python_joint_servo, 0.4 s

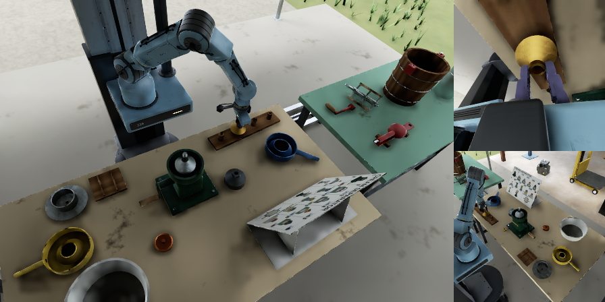R joints -27 46 29 113 -51 37 -4, 374 349 74, 0 0 -100, 98 -19 0, 24. Torso joints 455. Base. Camera 1032 -191 973, -48 36 -80, 50 86 9
arm.servo_j([-0.465, 0.796, 0.509, 1.980, -0.883, 0.643, -0.068])
arm.gripper.move(0.024)
torso.move(0.455)
base.move(0.000, 0.000, 0.000)

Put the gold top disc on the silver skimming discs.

arm.servo_j([-0.410, 0.707, 0.578, 1.976, -0.822, 0.749, -0.160])
arm.gripper.move(0.015)
